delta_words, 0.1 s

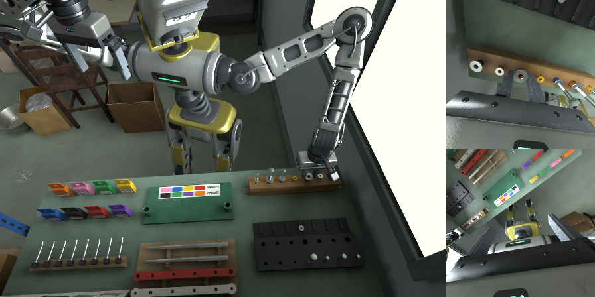R -298 337 485, 0 100 0, -94 0 33, 110. L 256 783 442, 0 100 0, -100 0 -5, 29. Base. Camera 881, -5 81 59, 100 6 0

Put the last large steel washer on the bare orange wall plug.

L down 1 away 3 tipaway 0 close 28 B500500500
